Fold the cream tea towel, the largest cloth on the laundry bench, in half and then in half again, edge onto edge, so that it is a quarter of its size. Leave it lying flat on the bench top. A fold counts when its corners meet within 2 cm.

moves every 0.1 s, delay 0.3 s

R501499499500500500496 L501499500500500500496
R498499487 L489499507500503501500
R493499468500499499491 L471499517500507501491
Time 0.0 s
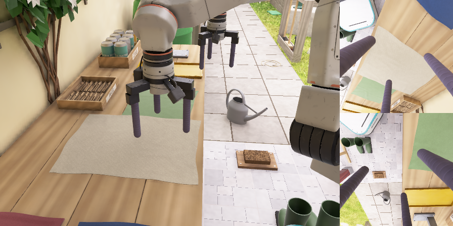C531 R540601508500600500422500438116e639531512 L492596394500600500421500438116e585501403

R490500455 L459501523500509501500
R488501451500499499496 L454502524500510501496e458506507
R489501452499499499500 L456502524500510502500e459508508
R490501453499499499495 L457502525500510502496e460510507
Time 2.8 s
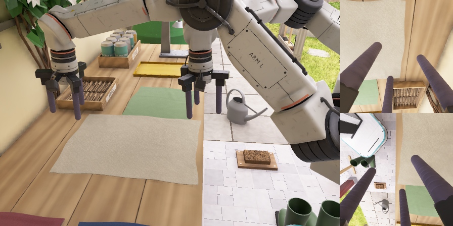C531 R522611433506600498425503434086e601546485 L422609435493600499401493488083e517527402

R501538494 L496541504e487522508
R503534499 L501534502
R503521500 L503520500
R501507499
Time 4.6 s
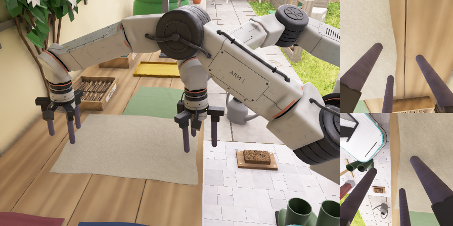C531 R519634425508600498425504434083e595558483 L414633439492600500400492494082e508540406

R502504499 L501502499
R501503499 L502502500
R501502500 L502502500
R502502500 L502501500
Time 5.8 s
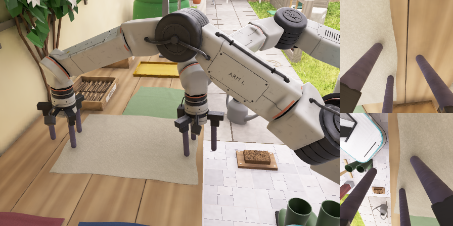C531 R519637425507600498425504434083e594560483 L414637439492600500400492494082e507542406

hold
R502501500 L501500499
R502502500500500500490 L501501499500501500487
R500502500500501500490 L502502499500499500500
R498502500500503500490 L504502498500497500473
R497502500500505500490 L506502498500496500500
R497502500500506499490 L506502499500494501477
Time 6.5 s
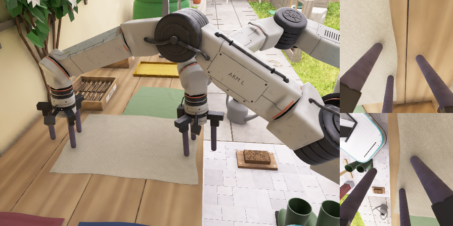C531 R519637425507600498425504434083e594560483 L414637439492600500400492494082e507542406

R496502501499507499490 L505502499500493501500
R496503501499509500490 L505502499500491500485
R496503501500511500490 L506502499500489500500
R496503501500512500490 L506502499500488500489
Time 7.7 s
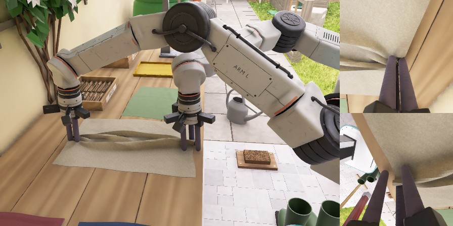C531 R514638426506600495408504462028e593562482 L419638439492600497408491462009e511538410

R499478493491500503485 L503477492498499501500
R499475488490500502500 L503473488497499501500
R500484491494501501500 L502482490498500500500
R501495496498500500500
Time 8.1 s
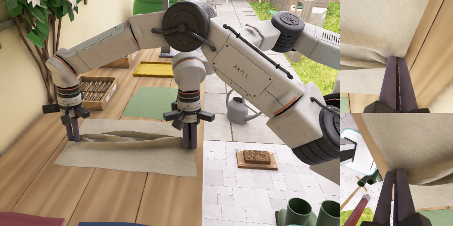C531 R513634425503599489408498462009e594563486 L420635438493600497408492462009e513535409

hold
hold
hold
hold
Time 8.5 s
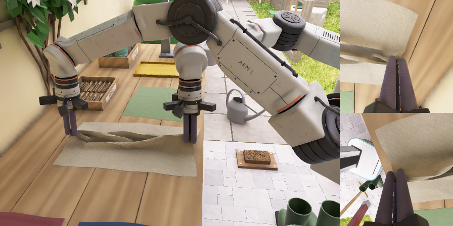C531 R512629422501598481408494462009e595563487 L420629434493600494408491462009e514534408

L502498499
R503498500 L502498499
hold
hold
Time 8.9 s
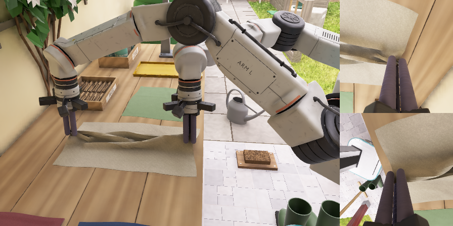C531 R512629422501598481408494462009e595563487 L420629435493600494408491462009e514534408

hold
R500482491494500500500 L501481492495500501500
R499465483488500499500 L500464483491500501500
R500459480487500500500 L500457479489500502500
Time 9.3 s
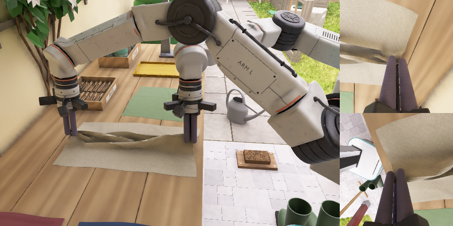C531 R513628422501598481408494462009e595563487 L420628434493600494408491462009e514533408

R499461477488501501500 L500460477489499502500
R498463475489501503500 L499463475489499501500
R497466473490501505500 L498465473490500501500
R498469474490501505500 L498468474491500501500
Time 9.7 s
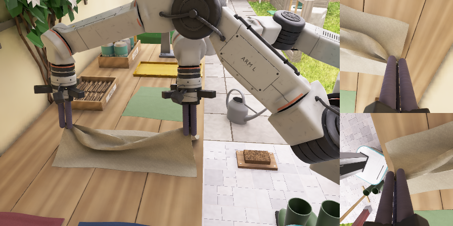C531 R512614415502594466408488464009e595562487 L419614427490598482408484464009e518530409

R500481484 L500481484495500500490
R501494495 L501494495
hold
hold
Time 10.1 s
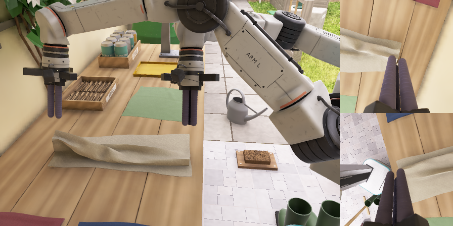C531 R510600404496588453408478467009e595562486 L418600416489594469409478466009e519528408

hold
hold
hold
hold
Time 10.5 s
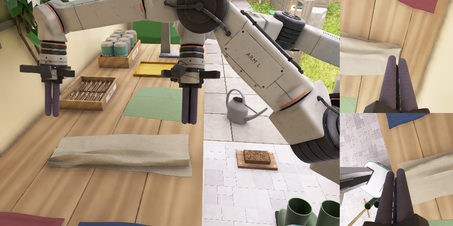C531 R510600404495588452408478468009e595562486 L417600416489594468408478466009e519528408

hold
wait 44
R497501510503494504510 L503501504501503497510
R493503520507489508519 L505503509503507494519
R492505524508487508500 L506505511503508492500
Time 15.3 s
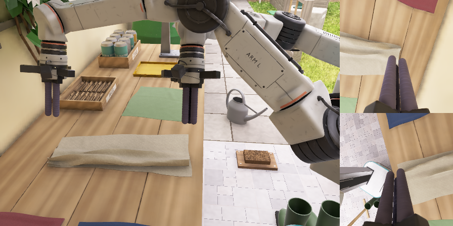C531 R510600404495588453408478468009e595562486 L418600416489594468408478466009e519528408

R492507524508486508516 L506506512503507492528
R492508524508486508500 L505508512504507493500
R492509524508486508515 L506509511504508493515
R492511524509486507500 L507511510504508493500
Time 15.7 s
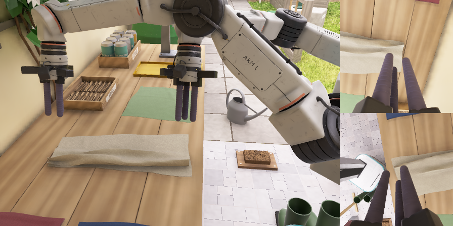C531 R507602412494591460417473451034e595560486 L419602420496596472404488474033e515531406

R492514524509486506516 L506513511505508493515
R492519523509486506500 L505519511505508493500
R492525522508487506506 L505525511504507494506
R494533517506490504500 L505533508503505495500
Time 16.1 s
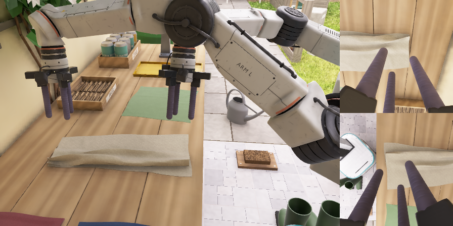C531 R502607423491595470434472430062e596559486 L421607425503597478401500486061e511535404

R497540511504494503500 L504540505502503497500
R500540504 L503540502
R501534501 L502533500501501500500
R502519500 L502518499
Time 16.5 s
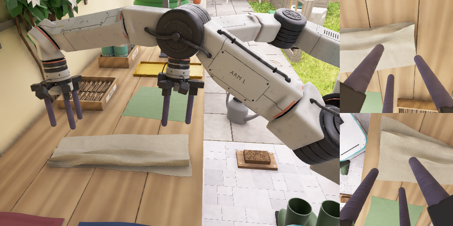C531 R499621431489597478449476417076e595564488 L422621429510598482401510496075e507542405

L502504499
hold
hold
R501499500
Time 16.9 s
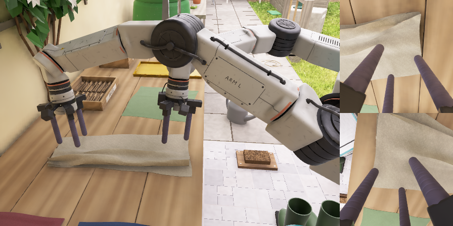C531 R499633432488597479451476416076e595569490 L422633430511598483401511497075e505545406

hold
L501500500
R500499500
hold
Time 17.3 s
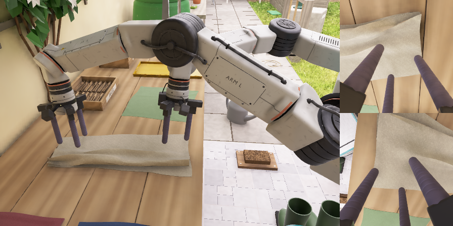C531 R499633432488597479450476417076e595569490 L422633430511598483401510497075e505544406

hold
hold
R501504500 L501504501
R500509500 L501509502
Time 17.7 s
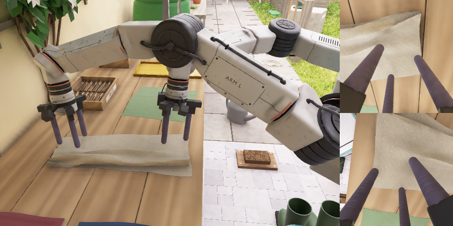C531 R498633432488597479450476417076e594569490 L422633430511598483401510497075e505545406

R500510500 L501509501
R501506501500501500500 L502505501
R505502504501502500500 L506502507500502501500
R508502509502502499500 L509502514500503500500
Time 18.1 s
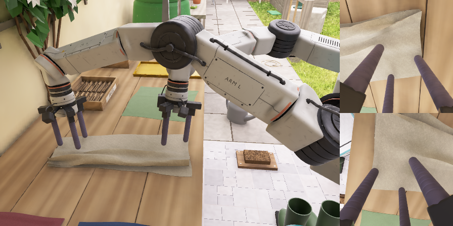C531 R498636432488597479450476417076e594571490 L422636430511598483401510497075e504547407

R511502514502503499500 L513502522500503500500
R513502516503504498500 L515502527501504500500
R515503518503504498500 L517502530502505500500
R516503518503505498500 L518502530502504501500
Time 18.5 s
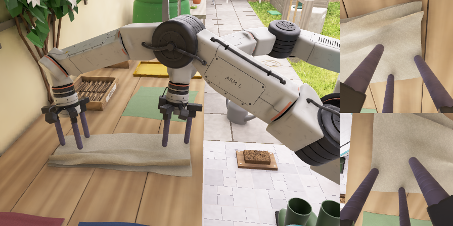C531 R500636435488598481448478418076e596570492 L424637434509598483400509500075e506546409

R516503518504505497500 L518502529502504501500
R514503517504504497500 L515502527503504501500e508500513
R512503514504503497500 L512503522504504501500
R510503510504502497500 L511503517504503501500
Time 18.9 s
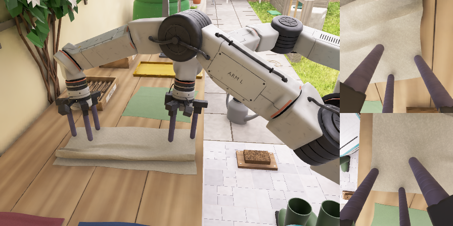C531 R506637442490599486441483421075e599567497 L431637447507599485401508506075e511543414

R506502506 L507502509
L504502504
hold
hold
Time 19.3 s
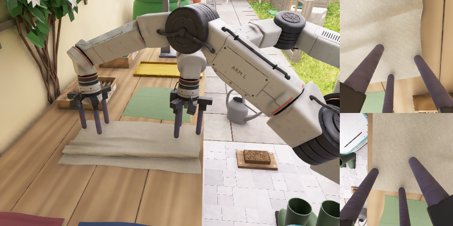C531 R510637447494599492438490422076e601565498 L435637456504599490401505512075e514540416

R502503501504501497500 L502503500505500502500
R502504501508500494487 L503505500510500504490
R500504496506499495500 L504504496508500503490
R499503494502498498473 L506503494503500501490
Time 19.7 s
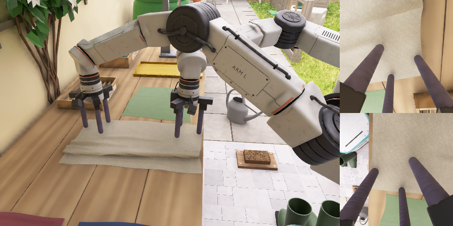C531 R510637448495600493437491423076e600564497 L435637457503600491401505512075e514539415

R499503494 L508503493500500500490
R499503494500500500490 L508503492499500500490
R499503492500500500490 L508503491500500499490
R498503491500499500490 L507503490500500499490
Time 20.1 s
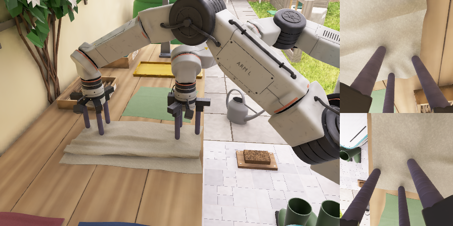C531 R510638446500600500438500421050e597563491 L436638455500600501401499512065e516533411

R498503492500499500490 L507503490500500500490
R499503493500500500490 L508503492500500500490
R499503493500500501490 L508503492499500499490
R499503493499500501490 L507503492499500499490
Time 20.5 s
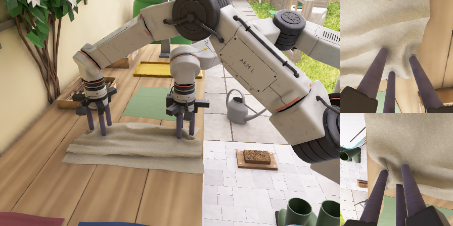C531 R508638444500600500438500421032e595563488 L439638452500600501401500512054e518530409

R500503495499500500490 L505503494500500500490
R500502498500500500492 L503502497500500500490
R500495500500500500495 L503495499500500499490
R500487502500500500495 L503487502500500499490
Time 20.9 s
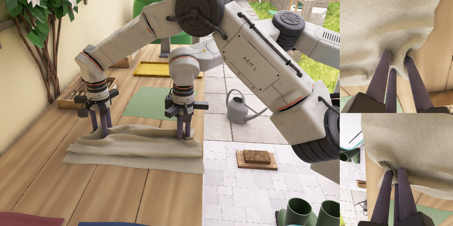C531 R508638441500600500438500421012e594563487 L441638449500600500401500513033e519528407

R501477506500500500495 L503477507500500500490
R503473510500500501495 L505472510500500501492
R503482508 L505481507500500500494
R502493503 L502493503500500500495
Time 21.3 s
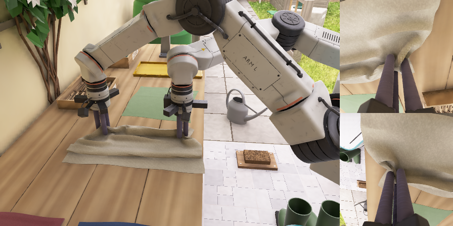C531 R507634442500600500438500421009e595560486 L442635449501600500401500513013e520526407

L500500500500499500495
L500500499500500500495
hold
R502499500500500500500
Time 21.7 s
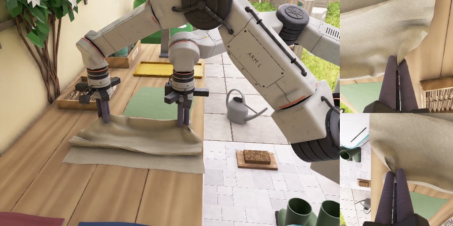C531 R507628445500600500438500421009e596558487 L443628452500600500401500512009e522525407

R502499500
hold
hold
hold
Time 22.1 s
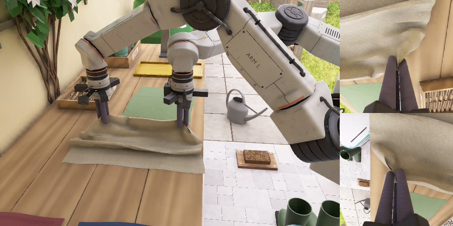C531 R507628444500600500438500421009e596558487 L442628452500600500401500513009e522525407

hold
R501488505 L502488504
R501478509499500501500 L502477509
R502474511 L502473511
R502474510 L501474510
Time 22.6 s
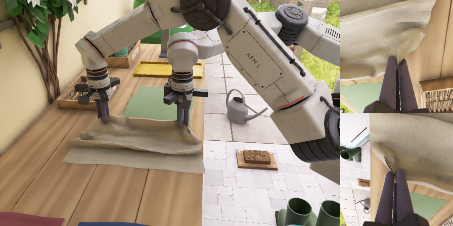C531 R507627445500600500438500421009e597557487 L442627453500600501401500513009e522524407

R500473510499500501500 L500473510
R500472510 L500472510e501504508
R501470511499500502500 L501469511e501504509
R501467512499500502500 L501466512e498505506
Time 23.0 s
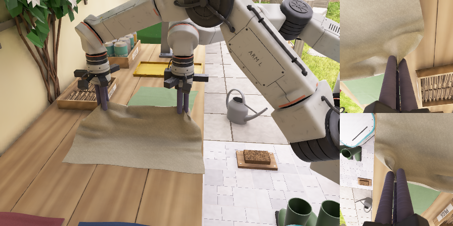C531 R507615450498600498438498421009e599552488 L442615458500600500401500513009e524523408

R500463513499500502500 L501463513
R500461513498500502500 L500461513
R500460513498500502500 L500460513
R500460514499500502500 L500461513
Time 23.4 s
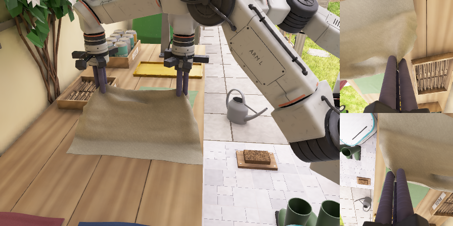C531 R506601455495600497438495421009e603546488 L442601463500600500401500513009e525524410

R500462513499500502500 L501462513500500501500
R500464511 L501464511
R501467510499500501500 L501467510501500501500
R501472508499500502500 L500473508
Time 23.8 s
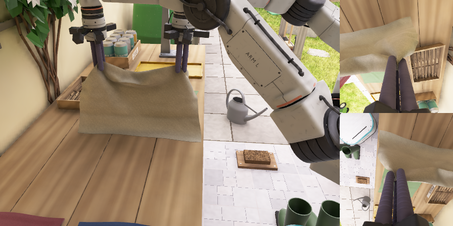C531 R506583462492600494438491422009e605540485 L441583469499600500401499513009e523527412

R502484505 L501484505
L502495501
hold
R502499499
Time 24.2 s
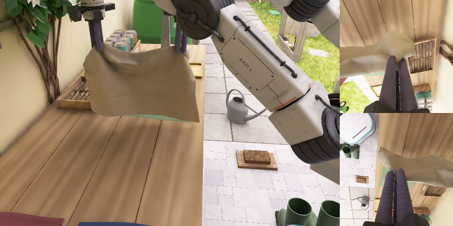C531 R505572465490599493439488422009e605537481 L441572473498600501401498513009e519533416

R502499499
hold
hold
L504500499
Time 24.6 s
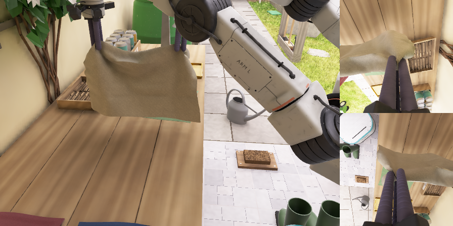C531 R505572465491599493439489422009e605537481 L441572473499600501401498513009e519534416

R503500500
hold
R503499500
hold
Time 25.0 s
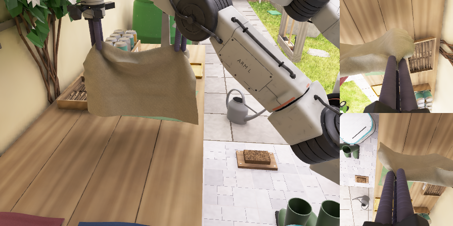C531 R505572465491599493439489422009e606537481 L441572473498600501401498513009e520533416

hold
hold
hold
hold
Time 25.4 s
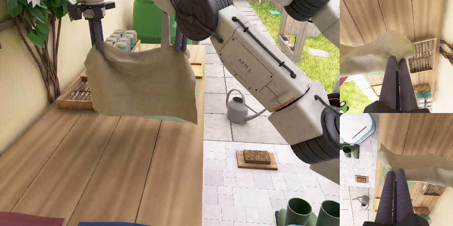C531 R506572465491599493439489422009e606537481 L441572473499600501401498513009e520533416

L503499499
hold
hold
hold
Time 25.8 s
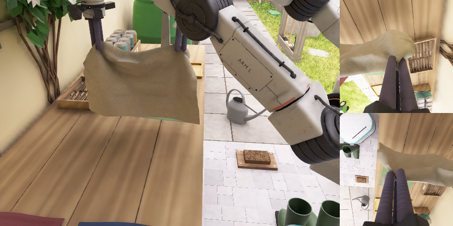C531 R506572465491599493439489422009e606537481 L441572473499600501401498513009e520533416

hold
hold
hold
hold
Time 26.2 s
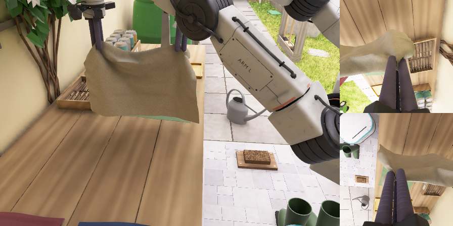C531 R506572465491599493439489422009e606537481 L441572473499600501401498513009e520533416

hold
hold
hold
hold
